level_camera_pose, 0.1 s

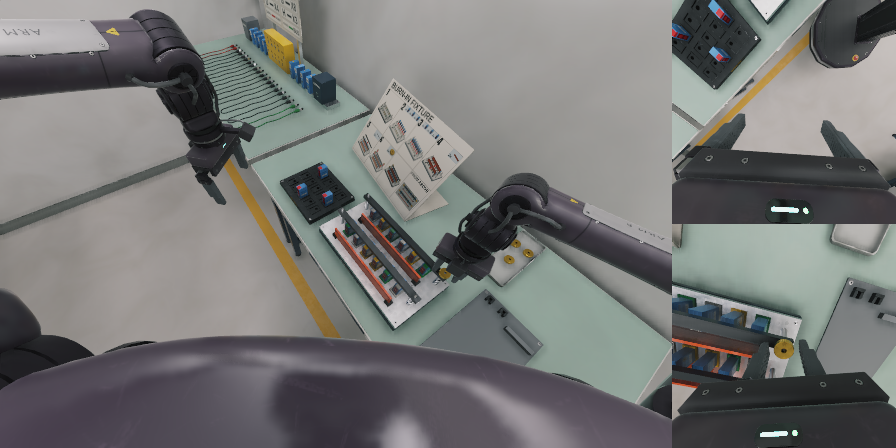R 284 586 229, 0 100 -1, 81 0 -59, 42. L -252 428 401, 1 100 0, -23 0 -97, 110. Base. Camera 701, 0 84 54, 100 0 0
R571647307500600499581500441042 L437607350501600500477500403110 B500500500

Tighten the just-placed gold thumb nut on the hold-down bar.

R571646307500600500588500453049
